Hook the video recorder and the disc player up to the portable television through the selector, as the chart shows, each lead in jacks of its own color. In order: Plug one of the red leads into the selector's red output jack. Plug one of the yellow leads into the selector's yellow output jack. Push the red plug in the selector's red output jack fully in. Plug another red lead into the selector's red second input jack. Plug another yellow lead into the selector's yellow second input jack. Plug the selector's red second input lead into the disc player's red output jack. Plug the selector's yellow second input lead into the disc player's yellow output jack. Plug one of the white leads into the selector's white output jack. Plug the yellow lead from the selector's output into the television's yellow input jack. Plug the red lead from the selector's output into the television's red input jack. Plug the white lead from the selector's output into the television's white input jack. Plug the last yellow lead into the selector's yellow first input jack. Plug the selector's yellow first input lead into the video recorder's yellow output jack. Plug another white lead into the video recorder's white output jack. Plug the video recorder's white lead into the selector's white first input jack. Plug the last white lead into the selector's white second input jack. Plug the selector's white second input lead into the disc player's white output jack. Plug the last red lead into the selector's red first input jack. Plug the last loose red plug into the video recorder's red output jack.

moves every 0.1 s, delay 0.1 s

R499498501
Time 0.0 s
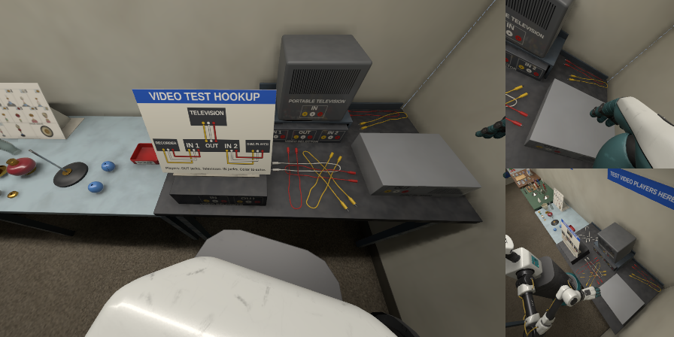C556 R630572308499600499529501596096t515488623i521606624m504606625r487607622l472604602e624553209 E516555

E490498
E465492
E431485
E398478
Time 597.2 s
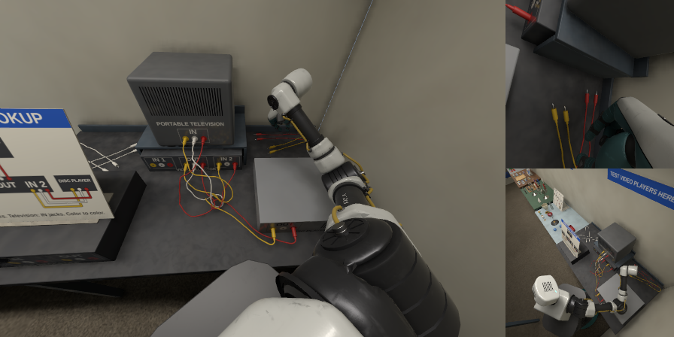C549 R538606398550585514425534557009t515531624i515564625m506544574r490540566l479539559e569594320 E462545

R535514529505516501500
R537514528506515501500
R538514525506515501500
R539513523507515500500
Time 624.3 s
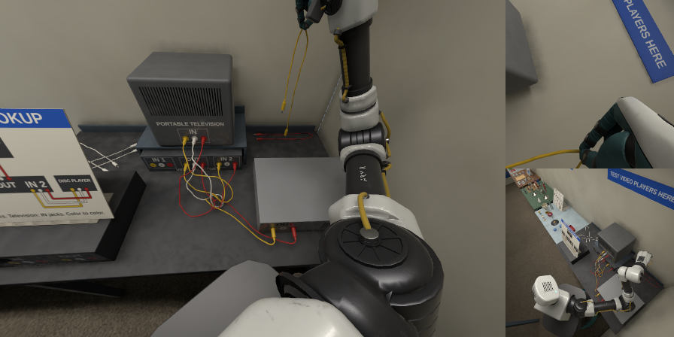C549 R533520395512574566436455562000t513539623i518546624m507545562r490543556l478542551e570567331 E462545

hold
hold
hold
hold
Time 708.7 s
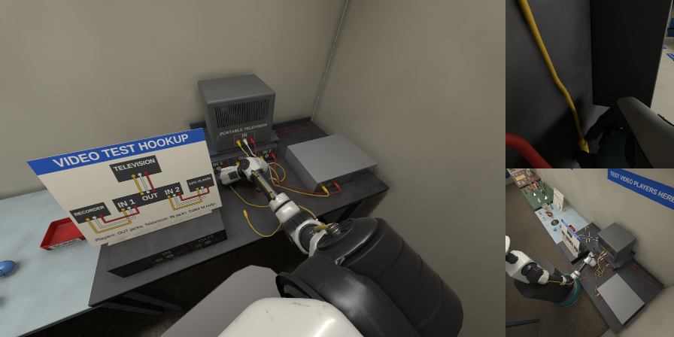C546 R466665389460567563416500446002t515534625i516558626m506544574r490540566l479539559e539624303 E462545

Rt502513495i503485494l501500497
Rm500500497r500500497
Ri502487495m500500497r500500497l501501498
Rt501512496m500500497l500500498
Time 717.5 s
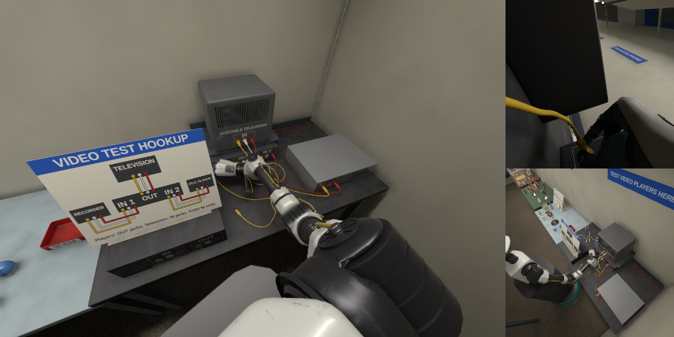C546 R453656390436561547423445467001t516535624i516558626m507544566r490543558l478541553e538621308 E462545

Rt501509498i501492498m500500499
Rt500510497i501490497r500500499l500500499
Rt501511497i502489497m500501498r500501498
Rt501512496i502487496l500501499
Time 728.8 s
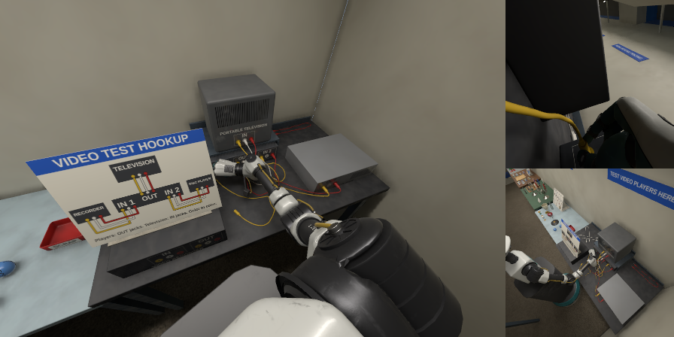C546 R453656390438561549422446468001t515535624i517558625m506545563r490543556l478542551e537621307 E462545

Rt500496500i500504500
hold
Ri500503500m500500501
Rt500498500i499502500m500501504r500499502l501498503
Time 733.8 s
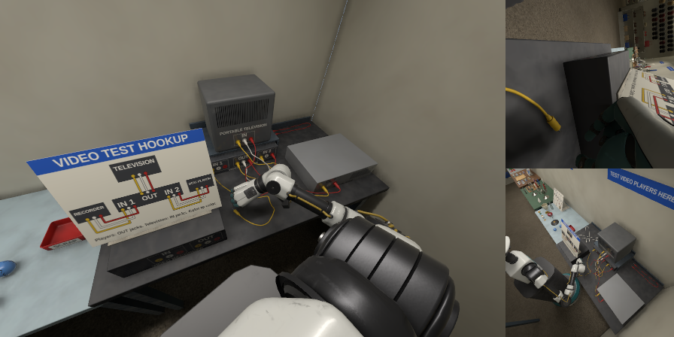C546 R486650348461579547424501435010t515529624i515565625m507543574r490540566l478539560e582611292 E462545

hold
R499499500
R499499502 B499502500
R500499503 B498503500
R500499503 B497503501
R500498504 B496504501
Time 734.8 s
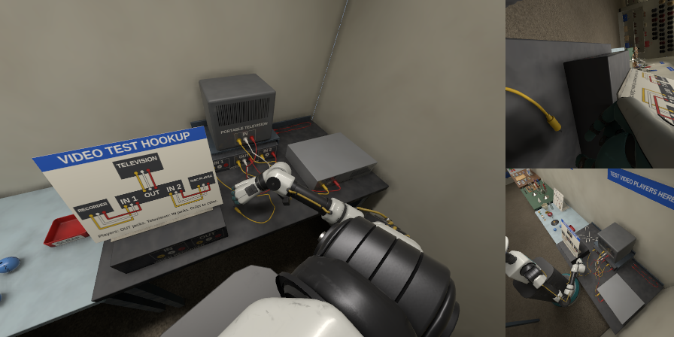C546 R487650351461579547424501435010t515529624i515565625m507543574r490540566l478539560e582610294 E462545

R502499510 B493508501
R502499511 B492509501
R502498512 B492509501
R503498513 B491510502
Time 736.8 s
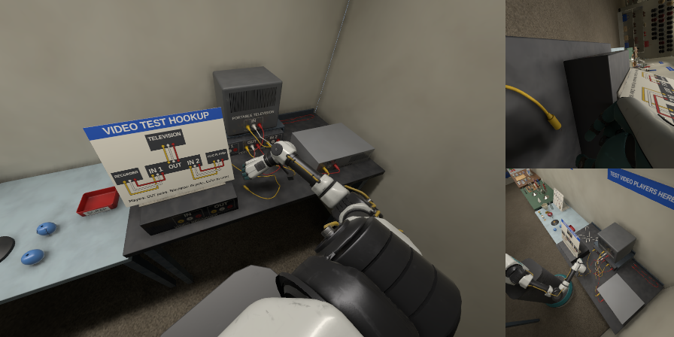C546 R496650383462579548422501437010t515529624i515565625m507543574r490540566l478539560e571607309 E462545

R505498518 B489514502
R504498517 B489513502
R505498516 B488513502
R506499515 B489513501
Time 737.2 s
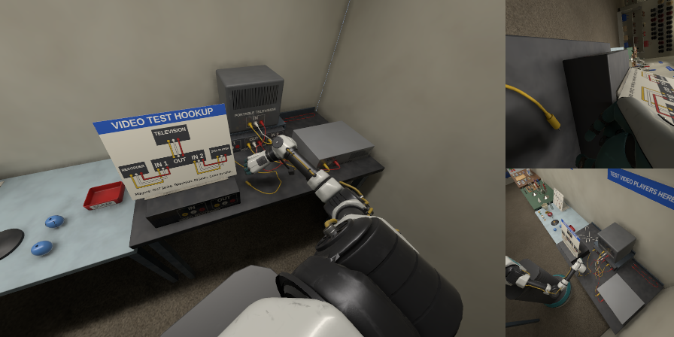C546 R498650389462579548422501437010t515529624i515565625m507543574r490540566l478539560e568607312 E462545

R505498515 B489512501
R504498515500501499500 B490511501
R504499515 B490511502
R504499513 B491511502
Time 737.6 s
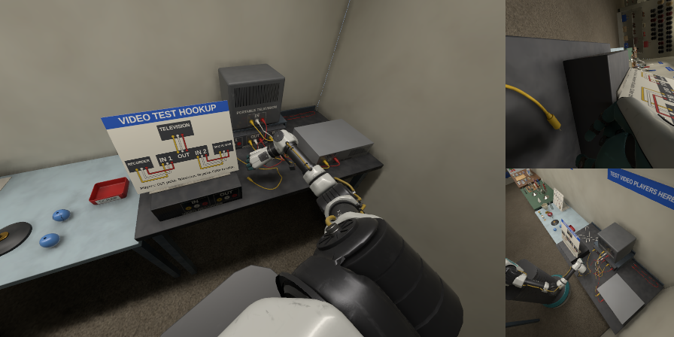C546 R500650396462579548422501438010t515529624i515565625m507543574r490540566l478539560e563606316 E462545

R503498512 B491510502
R504498511 B492509501
R504498510 B492509501
R504498510 B493508501
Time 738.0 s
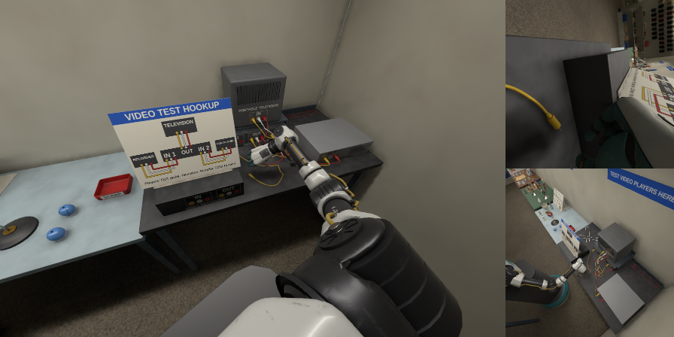C546 R502650401463580548422501438010t515529624i515565625m507543574r490540566l478539560e558605320 E462545

R502498509501501500500 B494508501
R502497508 B494507501
R502498506 B495506501
R502498505 B495505501
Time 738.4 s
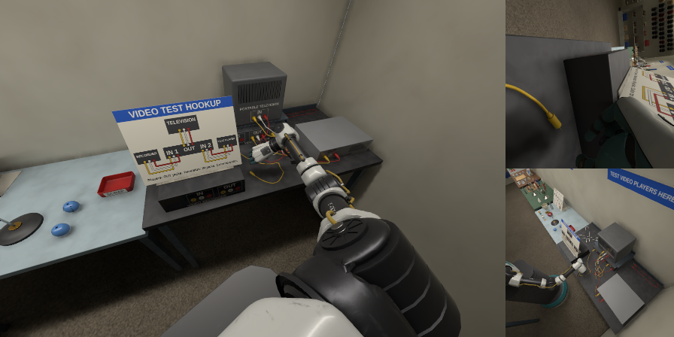C546 R503650405463579549421501439010t515529624i515565625m507543574r490540566l478539560e555603322 E462545

R502498505 B496504500
R501498503 B497503500
R501497502 B498503500
R501499501
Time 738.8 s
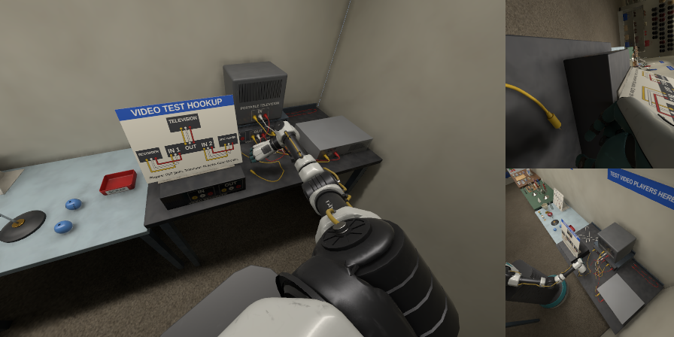C546 R504650408463579549421501439010t515529624i515565625m507543574r490540566l478539560e552602324 E462545

R500498500 B499501501
hold
hold
hold
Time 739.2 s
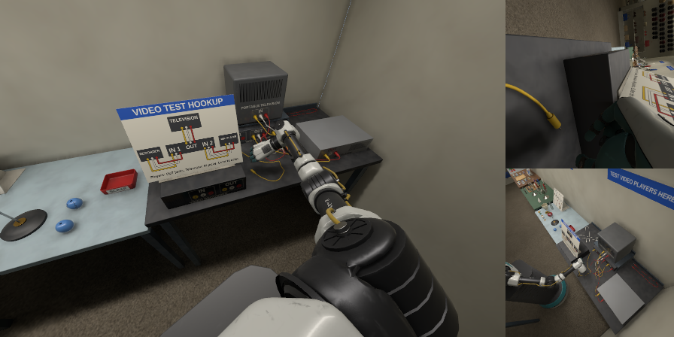C546 R504650409463579549421501439010t515529624i515565625m507543574r490540566l478539560e552601324 E462545

R500501496501499501500
R500505493502497502500
R500510489504496503500
R501513487505495504500
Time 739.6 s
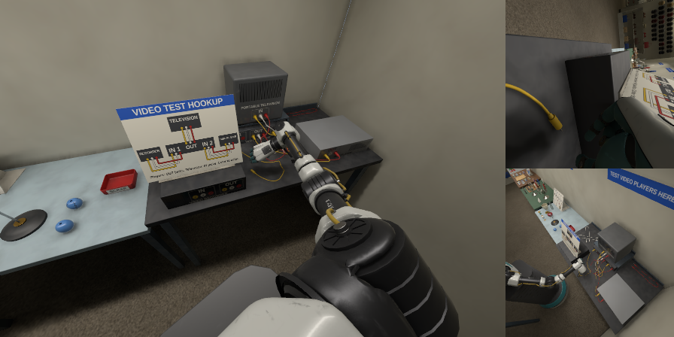C546 R504651408462578549422501437010t515529624i515565625m507543574r490540566l478539560e552602324 E462545

R500515485505494505500
R499514485505493505500
R499510488503495504500
R499505492502497503500
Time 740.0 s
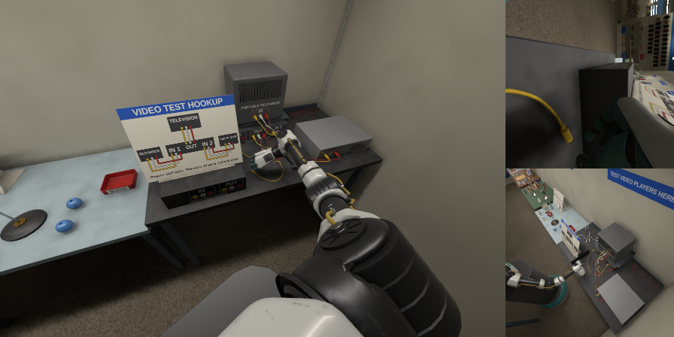C546 R504657403453572551427501431010t515529624i515565625m507543574r490540566l478539560e555605321 E462545

R499501496
hold
hold
R500498498
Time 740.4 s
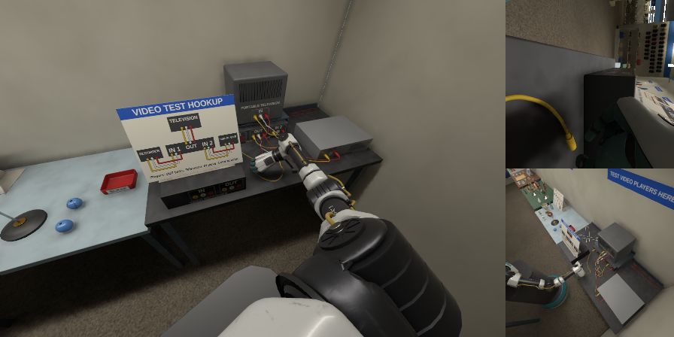C546 R503659401450570551429500430010t515529624i515565625m507543574r490540566l478539560e556605320 E462545

hold
R500501498501500500500
R500507498502501501500
R500512497
R500514496501501501500
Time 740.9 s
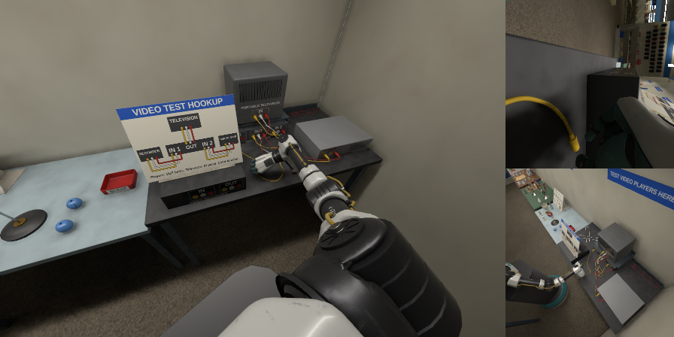C546 R504661401450569552429501430010t515529624i515565625m507543574r490540566l478539560e556606319 E462545

R499510497
hold
hold
hold
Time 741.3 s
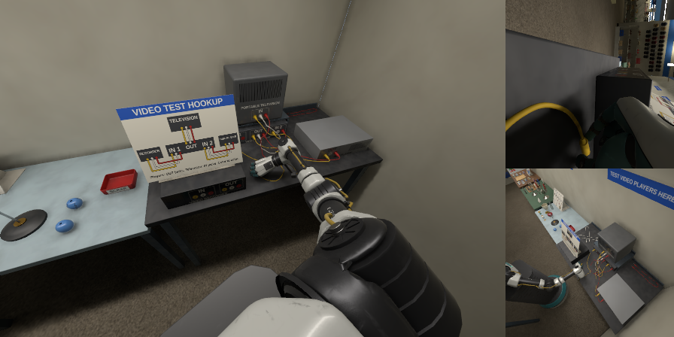C546 R503665401449568553428500430010t515529624i515565625m507543574r490540566l478539560e554607319 E462545

hold
Rt501504500i501496500
R500499499
Rt500504500i500495500
R500500499t500503500i501494500
Rt500503501i501494500
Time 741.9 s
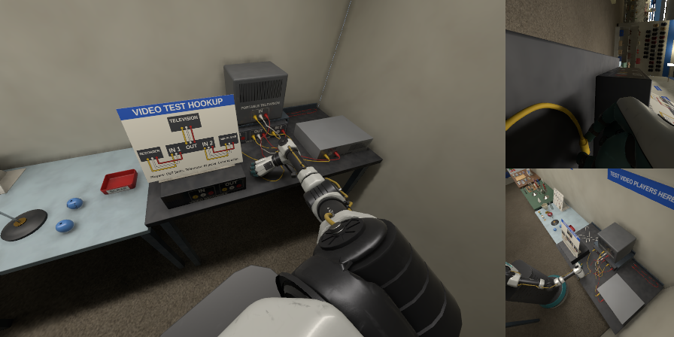C546 R503665401449568552428500430005t515533624i515563626m507543574r490540566l478539560e554607320 E462545

Rt500503500i501492499
Rt500504500i501491499
Rt500506500i501491499
Rt500505498i501492497
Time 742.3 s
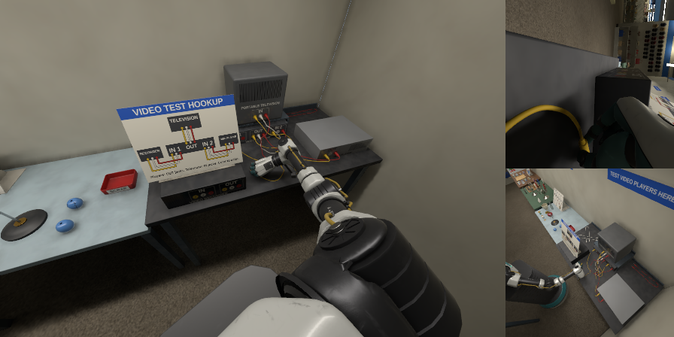C546 R503665401449568552428500430001t515535625i515560627m507543574r490540566l478539560e554607320 E462545

Rt501510496i502488495m500500497r500500497l500500498
Rt502513495i503483493l501500497
Rm500500497r500500497
Rm500500497r500500497l501501497
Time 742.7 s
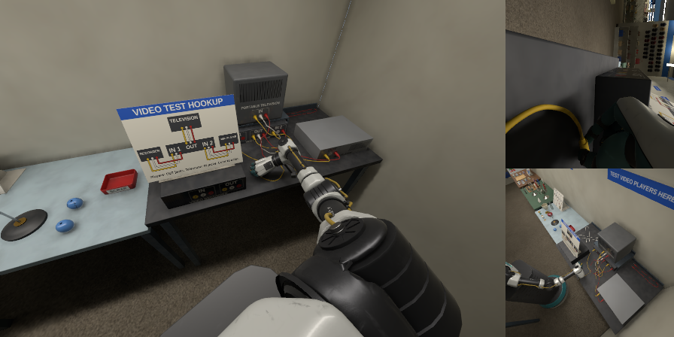C546 R503665401449568552428500430000t515537624i516559626m507544571r490540563l479539557e554607320 E462545

Rm500500497r500500497
R501499499m500500497r500500497l500500498
Rm500500497r500501497l500500498
R502497498
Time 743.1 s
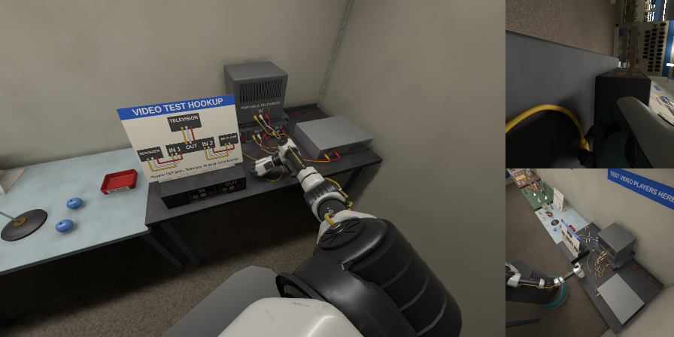C546 R503665401449568552428500430000t515537624i516559626m507544568r490540560l479540554e554607320 E462545

Rm500500497r500501497l500501498
R502496496500501500500
R501495495500501500500t501509497i502489496m500500497r500501498l500501498
R502495495t500505499i501492498m500501499r499502499
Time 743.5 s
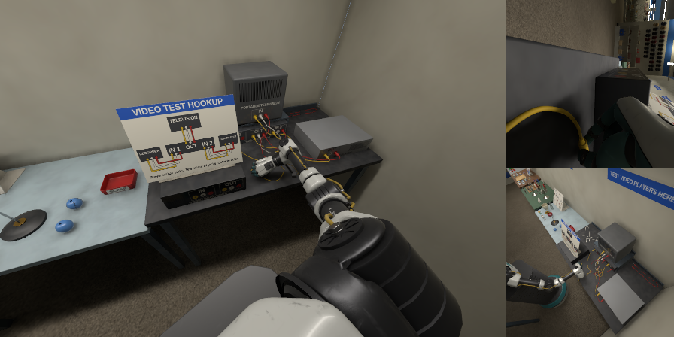C546 R504664400450569553428500431000t515537624i516558626m507544565r490541557l479541552e556607318 E462545

R502495496500501499500t501506498r500501501l500500501
R503496496i501493498m500500502
R502496496500501500500
R502497496500501500500
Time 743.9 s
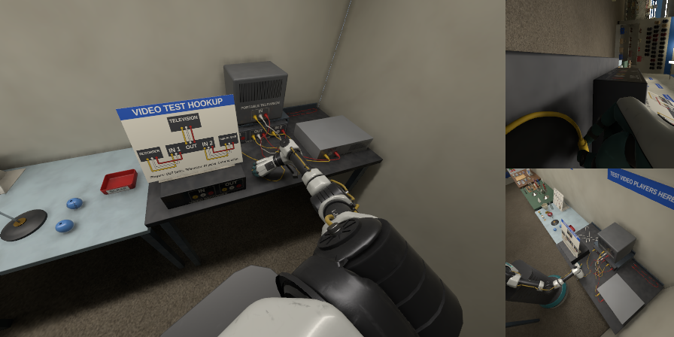C546 R505663399451569553427501432001t515536624i516558626m507544565r490542558l478541552e559607317 E462545

R501497496
R501497497
hold
hold
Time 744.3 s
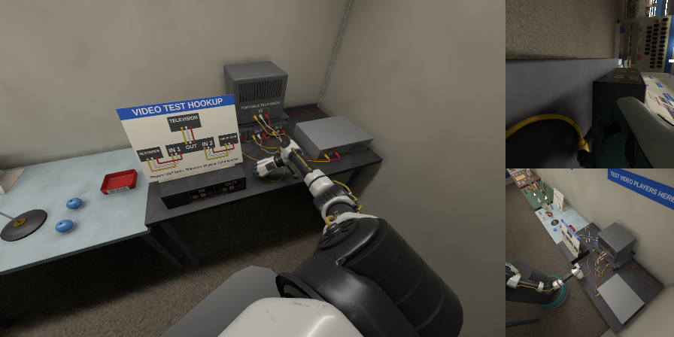C546 R506663398452569553426501432001t515536624i516558626m507544565r490542558l478541553e561607316 E462545

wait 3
R500497498
hold
hold
R500498498
hold
hold
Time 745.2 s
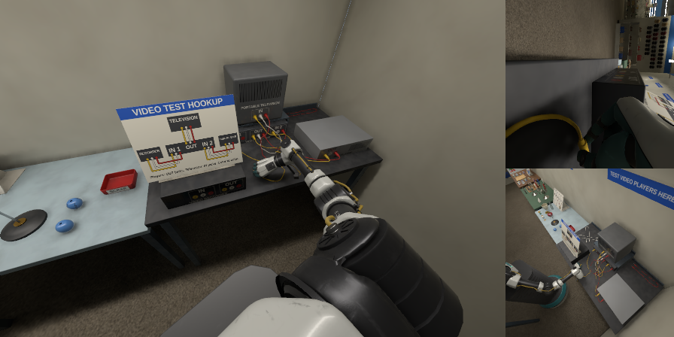C546 R506663398451569553426501432001t515536624i516558626m507544565r490542558l478541553e562607315 E462545

hold
R501497495500501500500
R502497492500502500500
R503497488499503499500
R503497485499504499500
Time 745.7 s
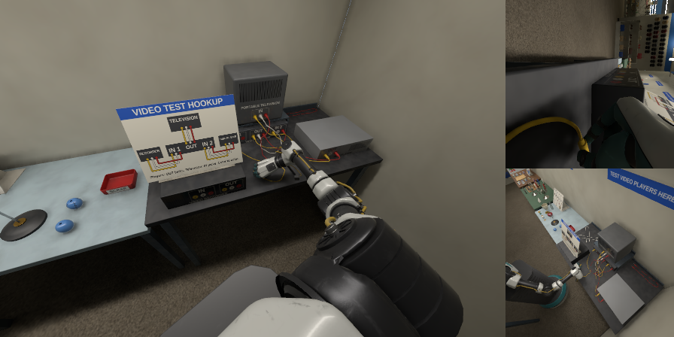C546 R507663396453569554425501434001t515536624i516558626m507544565r490542558l478541553e564607314 E462545

R503496482500504500500
R503497481500504500500
R504497481499504500500
R503497481499505500500
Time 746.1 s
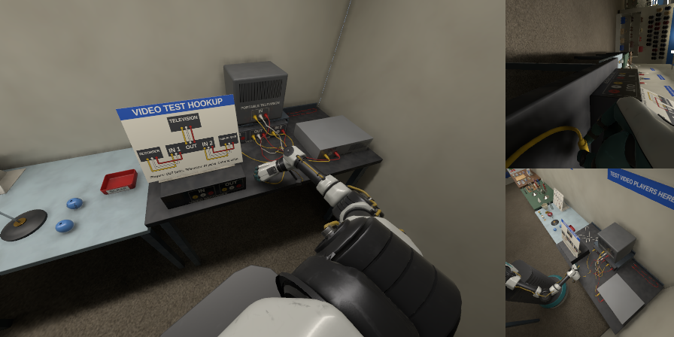C546 R508662390456570556422501438001t515536624i516558626m507544565r490542558l478541553e573606309 E462545

R502496480499505499500
R501496480500505499500
R500496481500505500500
R500496481499505500500
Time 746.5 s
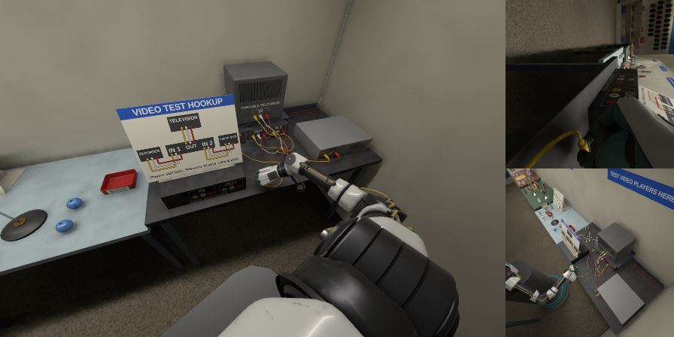C546 R509661381461571559417501444001t515536624i516558626m507544565r490542558l478541553e585601303 E462545

R498495481499505500500
R497495481499506500500
R495495482500506500500
R493495482500506499500
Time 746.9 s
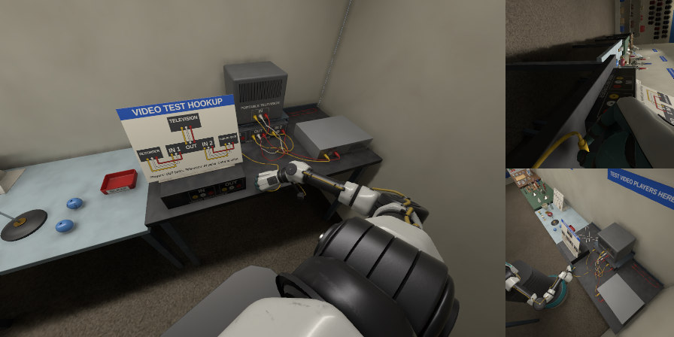C546 R509660375466572560413500450001t515536624i516558626m507544565r490542558l478541553e590596301 E462545

R491496482500505499500
R489496483500505500500
R488495485500505500500
R486495486500505500500
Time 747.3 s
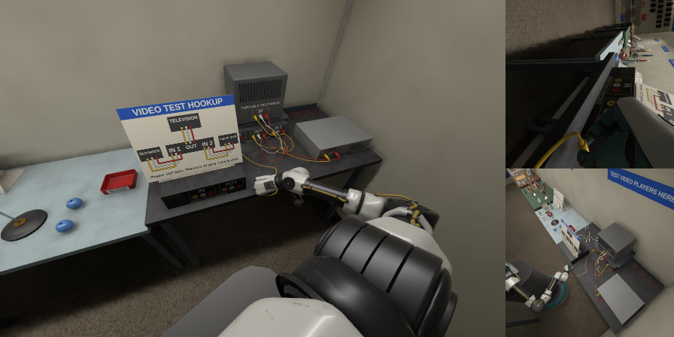C546 R506659369470572562410501457000t515536624i516558626m507544565r490542558l478541553e593596297 E462545

R486495487500504500500
R485496488500503500500
R486496490500503500500
R488496492
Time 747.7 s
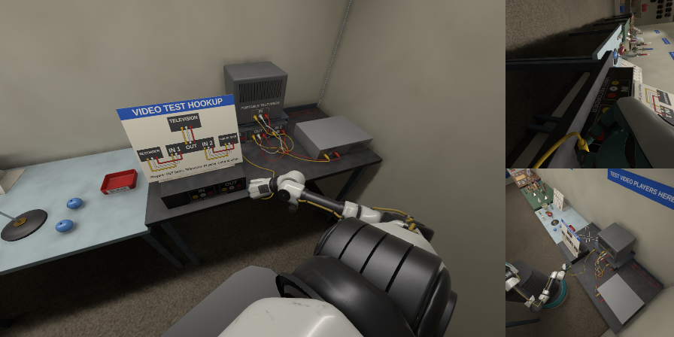C546 R501657364474573564408500462000t515536624i516558626m507544565r490542558l478541553e591603291 E462545

R491497494500502500500
R493498496
R495499497500501500500
hold
